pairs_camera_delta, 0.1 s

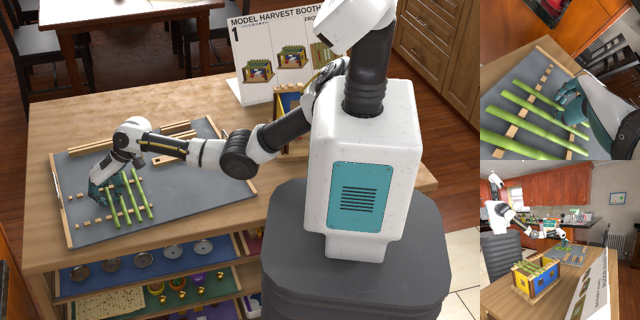R -364 109 1525, 1 77 63, -93 25 -28, 18, tips 15 30 124, 24 63 125, 6 63 125, -10 40 66, -22 39 59. Base. Camera 1076, -2 -77 -64

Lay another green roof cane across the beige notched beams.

position x=+0 y=+1 z=+2 grip=-1 thumb thumb_x=+0 thumb_y=+0 thumb_z=+0 index index_x=+0 index_y=+0 index_z=+0 middle middle_x=+0 middle_y=+0 middle_z=+0 ring ring_x=+0 ring_y=+0 ring_z=+0 little little_x=+0 little_y=+0 little_z=+0
